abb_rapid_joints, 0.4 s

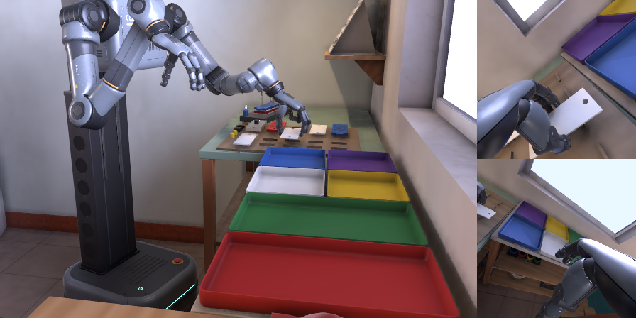R joints 11 18 -3 143 14 -115 20, 454 -247 1042, 0 0 -100, 100 0 0, 96, tips 17 -13 122, 29 106 123, 6 107 125, -18 107 121. L joints 28 23 -38 93 3 -81 61, 627 127 853, 0 0 -100, -96 -28 0, 51, tips 17 -12 123, 27 -80 125, 6 -80 125, -13 -40 61. Torso joints 666. Base. Camera 1195 -1297 1198, -46 85 -28, 88 48 0
T_ROB_R: MoveAbsJ [11.5,18.0,-2.9,143.4,14.5,-115.2,19.8], vmax, fine, tool0;
T_ROB_R: g_MoveTo 96.0;
T_ROB_R: Set_thumb [16.8,-12.6,122.0];
T_ROB_R: Set_index [29.1,106.0,123.5];
T_ROB_R: Set_middle [5.6,106.9,124.6];
T_ROB_R: Set_ring [-18.0,106.8,121.1];
T_ROB_L: MoveAbsJ [28.2,22.7,-38.2,93.2,3.3,-81.5,61.3], vmax, fine, tool0;
T_ROB_L: g_MoveTo 51.1;
T_ROB_L: Set_thumb [16.9,-12.0,123.4];
T_ROB_L: Set_index [26.5,-79.7,124.6];
T_ROB_L: Set_middle [5.6,-79.6,124.6];
T_ROB_L: Set_ring [-13.2,-40.2,61.1];
Set_torso [666.1];
Set_base [0.0,0.0,0.0];

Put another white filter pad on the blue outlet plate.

T_ROB_R: MoveAbsJ [11.5,18.0,-3.0,143.5,14.4,-115.3,19.9], vmax, fine, tool0;
T_ROB_L: MoveAbsJ [26.7,24.9,-36.3,98.0,4.6,-83.5,59.3], vmax, fine, tool0;
T_ROB_L: g_MoveTo 36.1;
T_ROB_L: Set_thumb [17.9,-26.2,121.7];
T_ROB_L: Set_index [25.6,-72.5,123.8];
T_ROB_L: Set_middle [5.6,-71.5,123.0];
T_ROB_L: Set_ring [-13.2,-41.2,57.1];
